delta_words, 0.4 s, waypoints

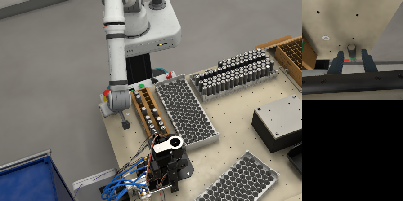R -260 1119 926, -28 82 49, -87 0 -50, 38. Camera 1144, -7 76 65, 100 9 0

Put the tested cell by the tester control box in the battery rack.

R left 9 up 4 away 15 tipnear 23 tipright 13
